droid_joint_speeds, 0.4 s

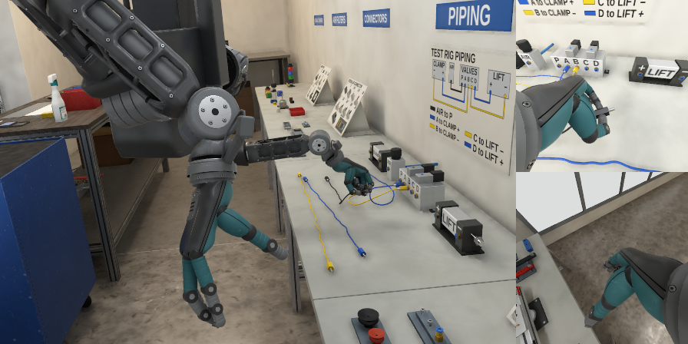R joints 13 142 -41 139 -99 47 -2, 323 -524 1132, 57 3 -82, -54 -74 -40, 96, tips 15 -12 123, 21 106 124, 4 106 125, -13 107 122. L joints -29 18 20 120 26 -56 49, 400 398 887, 26 -43 -86, -71 -70 13, 4, tips 17 -33 107, 18 -58 108, 7 -45 63, -11 -43 56. Torso joints 461. Base. Camera 502 -1007 1447, -29 91 -31, 96 27 -9

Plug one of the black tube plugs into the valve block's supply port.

[0.00, 0.00, 0.00, 0.00, 0.00, 0.00, 0.00, 0.00, 0.000, 0.000, 0.000, 0.000, 0.000, 0.000, 0.000, 0.000, 0.000, 0.000, 0.000, 0.000, 0.24, -0.10, 0.24, -0.20, -0.11, -0.27, 0.39, 1.00, 0.000, 0.000, 0.000, 0.000, 0.000, 0.000, 0.000, 0.000, 0.000, 0.000, 0.000, 0.000, 0.000, 0.000, 0.000, 0.000]
